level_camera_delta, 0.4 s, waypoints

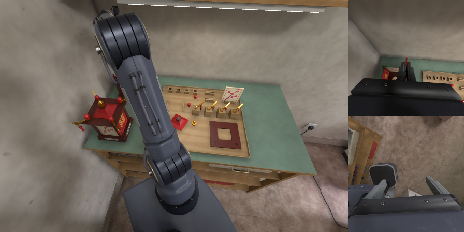R 545 375 -307, 0 100 0, 47 0 -88, 110. L -221 403 723, 8 72 69, 99 -1 -12, 3. Base. Head 62 55. Camera 723, 0 82 57, 100 0 0

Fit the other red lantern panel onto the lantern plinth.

R500500500500500500500 L506502500500501500497 B500500500
